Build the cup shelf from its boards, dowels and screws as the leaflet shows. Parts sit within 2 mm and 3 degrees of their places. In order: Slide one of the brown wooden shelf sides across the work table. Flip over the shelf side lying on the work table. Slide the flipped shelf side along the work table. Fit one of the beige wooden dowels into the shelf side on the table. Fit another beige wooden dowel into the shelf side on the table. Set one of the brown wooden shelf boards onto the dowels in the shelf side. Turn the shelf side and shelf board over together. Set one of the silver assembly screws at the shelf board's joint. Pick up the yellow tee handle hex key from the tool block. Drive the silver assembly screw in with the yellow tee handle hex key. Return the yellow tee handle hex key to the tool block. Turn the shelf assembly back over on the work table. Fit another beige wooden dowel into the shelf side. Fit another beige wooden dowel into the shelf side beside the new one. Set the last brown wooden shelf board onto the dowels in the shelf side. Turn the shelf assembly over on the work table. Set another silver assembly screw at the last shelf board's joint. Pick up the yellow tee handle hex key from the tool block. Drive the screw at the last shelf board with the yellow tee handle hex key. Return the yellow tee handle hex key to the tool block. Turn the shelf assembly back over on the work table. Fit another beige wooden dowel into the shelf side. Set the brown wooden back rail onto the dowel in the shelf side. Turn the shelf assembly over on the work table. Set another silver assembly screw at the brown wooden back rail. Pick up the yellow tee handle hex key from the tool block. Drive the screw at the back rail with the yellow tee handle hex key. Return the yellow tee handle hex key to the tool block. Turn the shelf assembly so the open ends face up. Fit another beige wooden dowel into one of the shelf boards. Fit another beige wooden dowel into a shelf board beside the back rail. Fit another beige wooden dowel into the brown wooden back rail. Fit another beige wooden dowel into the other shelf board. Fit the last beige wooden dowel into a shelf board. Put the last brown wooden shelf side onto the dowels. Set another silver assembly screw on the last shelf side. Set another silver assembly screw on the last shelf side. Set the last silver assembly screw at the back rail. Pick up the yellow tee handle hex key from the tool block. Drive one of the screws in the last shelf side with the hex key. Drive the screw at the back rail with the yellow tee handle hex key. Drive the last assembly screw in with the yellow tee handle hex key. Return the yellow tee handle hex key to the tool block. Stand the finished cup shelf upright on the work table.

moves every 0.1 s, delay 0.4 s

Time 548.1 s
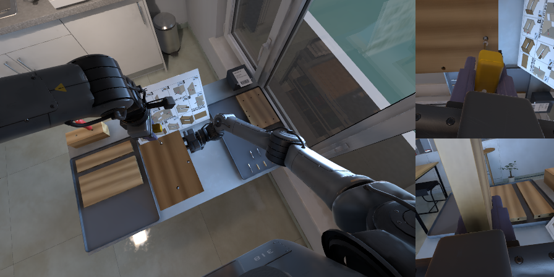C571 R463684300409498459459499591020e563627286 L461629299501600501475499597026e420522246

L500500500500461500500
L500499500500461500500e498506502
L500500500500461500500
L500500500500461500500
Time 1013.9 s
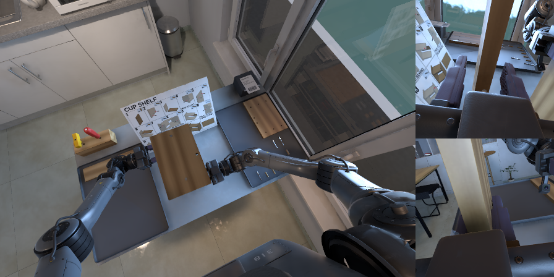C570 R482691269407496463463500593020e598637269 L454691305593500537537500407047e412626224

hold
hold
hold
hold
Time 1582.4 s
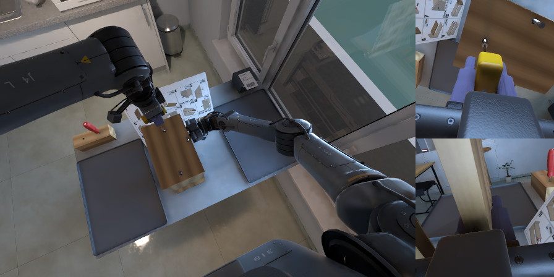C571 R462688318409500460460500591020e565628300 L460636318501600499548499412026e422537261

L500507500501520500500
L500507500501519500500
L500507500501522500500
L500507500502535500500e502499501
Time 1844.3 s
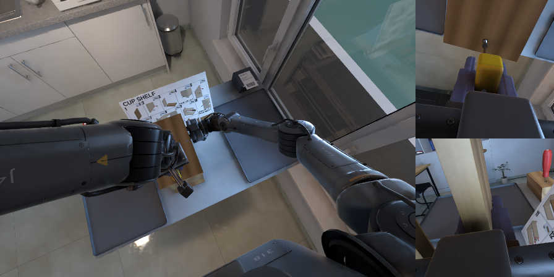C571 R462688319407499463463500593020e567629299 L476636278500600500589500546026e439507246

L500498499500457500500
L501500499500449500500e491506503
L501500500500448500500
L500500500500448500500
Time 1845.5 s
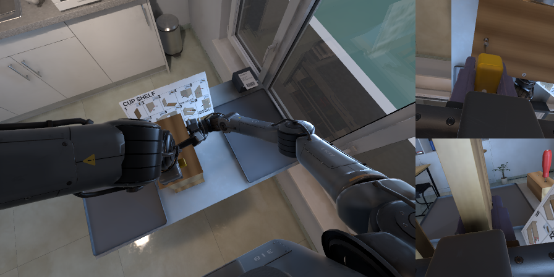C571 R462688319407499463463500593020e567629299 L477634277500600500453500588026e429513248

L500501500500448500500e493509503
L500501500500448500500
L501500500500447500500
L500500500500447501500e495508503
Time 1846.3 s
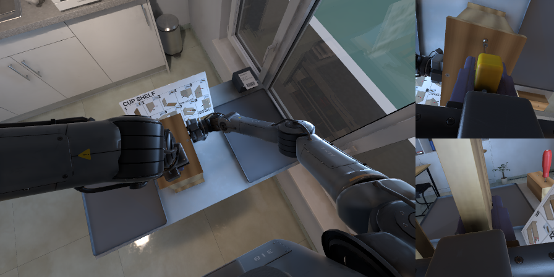C571 R462688319407499463463500593020e567628299 L477634277500600499415500448026e422521251

L500500500500447500500e495508502
L500500500500447500500
L500500500500447500500
L499500500500448500500e495508502
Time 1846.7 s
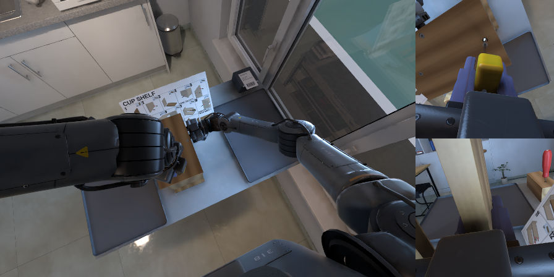C571 R462688319407499463463500593020e567628299 L477634278500600499480499402026e419525252

L499499500500451500500
L499499500500470500500
L499500500500490500500
hold
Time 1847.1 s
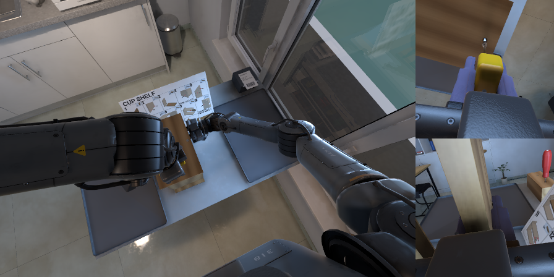C571 R462688319407499463463500593020e567628299 L477634277500600500558499418026e416529253

hold
hold
L501500500500501500500
L501501500500502500500
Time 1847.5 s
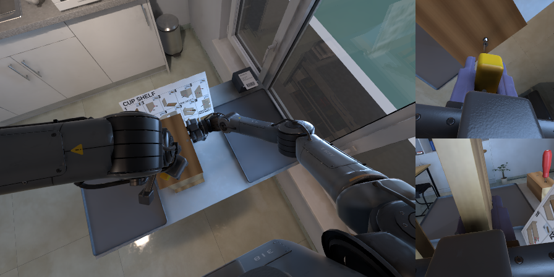C571 R462688319407499463463500593020e567629299 L476634278500600500589500454026e415531254

L500502500
L500502500
L500502500
L500503500
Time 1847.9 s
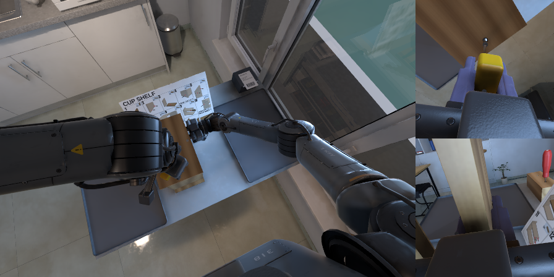C571 R462688319407499463463500593020e567629299 L476635278500600500588500453026e415531254

L500503500
L501503500
hold
hold
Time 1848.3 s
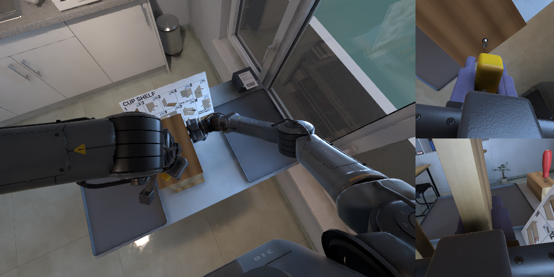C571 R462688319407499463463500593020e567629299 L477635278501600500588499452026e415532254

L500504500
L500506500500504500500
L501506499500523500500e505497501
L501507499501543500500
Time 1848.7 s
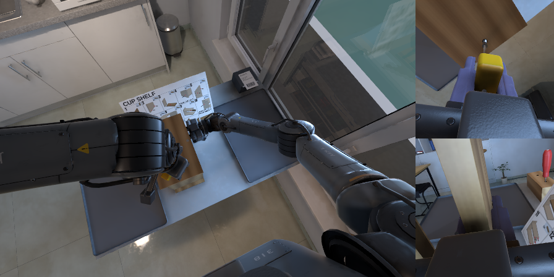C571 R462688319407499463463500593020e567629299 L477636278500600500588500452026e415532255

L501507499501552500500
L501506499500555500500e507493500
L500506499500555499500
L500506499500555499500e506493499
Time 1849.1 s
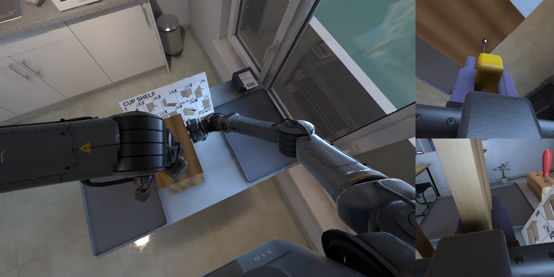C571 R462688319407499463463500593020e567629299 L477636278500600499574500433026e416531254

L501507499501555500500
L501507499501555500500e509493501
L501507499501555499500
L501507499500556499500e507494499
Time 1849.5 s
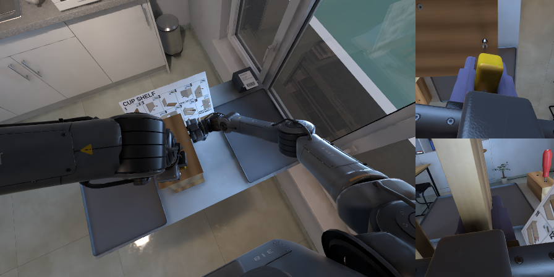C571 R462688319407499463463500593020e567628299 L477636278500600499503499400026e418527254

L501507499500556499500
L501507499501555499500e508493500
L501507499501555499500
L501507499500556499500
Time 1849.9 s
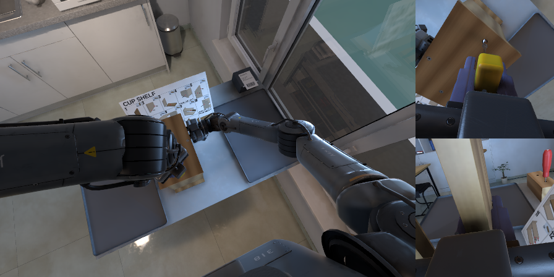C571 R462688319407499463463500593020e567629299 L477636277499600499429499429026e422523253

L501507499500555499500e509494499
L501507498501555499500
L501507498501556499500
L501506499500556499500e509494499
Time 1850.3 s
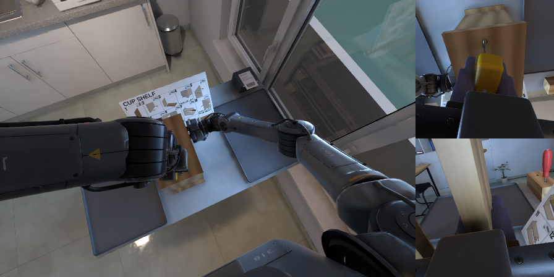C571 R462688319407499463463500593020e567629299 L477637277499600499400499503026e425519252

L501506499499555499500
L501506499499555499500e511494500
L501506499500556499500
L500507499500556499500
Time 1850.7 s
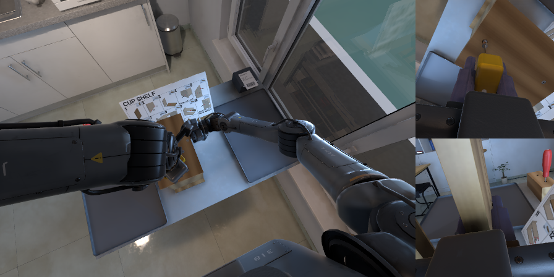C571 R462688319407499463463500593020e567628299 L477636277499600500434499575026e429515250

L501507499500556499500e512495500
L501507499500555499500
L501507499500555500500
L501507499500552500500e514497500
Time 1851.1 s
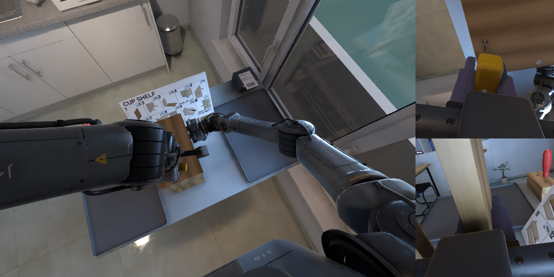C571 R462688319407499463463500593020e567629299 L477637277499600500510500599026e434511249

L500507499500533500500
L500506499500513499500
hold
L501506499500502500500
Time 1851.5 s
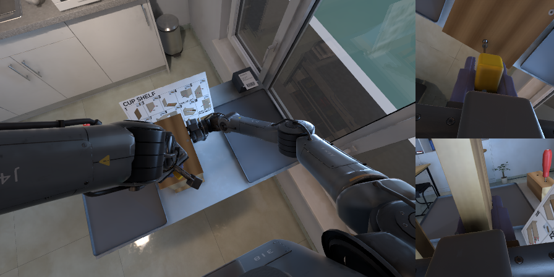C571 R462688319407499463463500593020e567629299 L477637277499600500579500561026e438508247

hold
hold
L500503499500501500500
L500500499500500500500
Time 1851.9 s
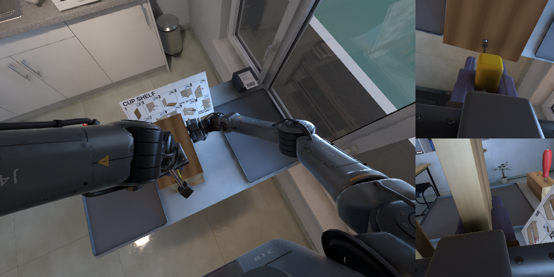C571 R462688319407499463463500593020e567628299 L476636277500600500589500546026e440507246

L500497499
L500495499500497500500
L500496499500477500500
L500499499500457500500e491504502
L500500500500449500500
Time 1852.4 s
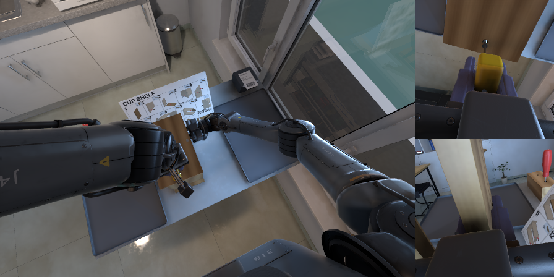C571 R462688319407499463463500593020e567628299 L477636277500600500589500546026e440507246

L500500500500448500500
L500500500500447500500e489507503
L501500500500447500500
L501500500500447500500e491507504
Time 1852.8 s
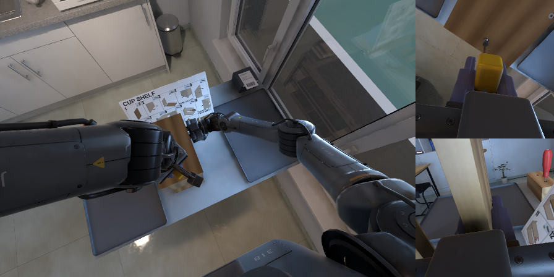C571 R462688319407499463463500593020e567628299 L477635277500600500560500580026e438507246

L500500500500447500500
L500500500500447500500
L501500500500447500500e492508504
L501500500500447501500
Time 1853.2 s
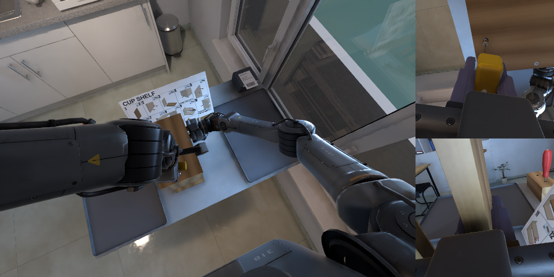C571 R462688319407499463463500593020e567628299 L477635277500600500483500599026e433511247

L500500500500447501500
L501500500500447500500e492509502
L501500500500447500500
L500500500500447500500
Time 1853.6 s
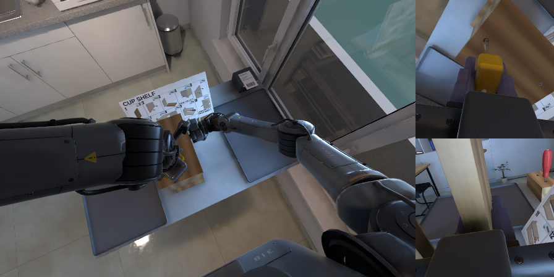C571 R462688319407499463463500593020e567629299 L477635277500600500416500555026e428514249

L499500501500447501500e494508503
L500501501500447501500
L501500500500448500500e494508503
L500500500500447500500
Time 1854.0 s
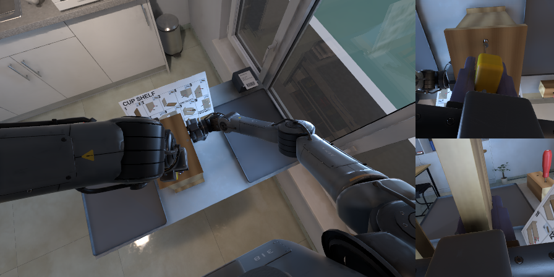C571 R462688319407499463463500593020e567629299 L477635277500600499403500476026e424518250

L499500500500447500500e494508503
L500500500500447500500
L499500500500447501500
L500500500500447500500e495509502
